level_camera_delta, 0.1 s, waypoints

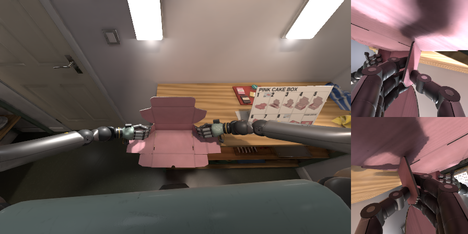R 143 624 357, -82 52 24, -43 -28 -86, 0, tips 0 -7 144, 23 6 145, 0 8 146, -23 9 147. L -169 626 353, 85 41 32, -43 21 88, 0, tips 0 8 143, 23 -5 145, 0 -6 146, -23 -6 146. Base. Head -4 54. Camera 1502, 0 81 59, 100 0 0

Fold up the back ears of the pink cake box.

R489498497496517502500t500525485i500480489m500482490r500483492 L512499497496482498500t500475486i500518489m500518491r500516492 B500500500 E504499
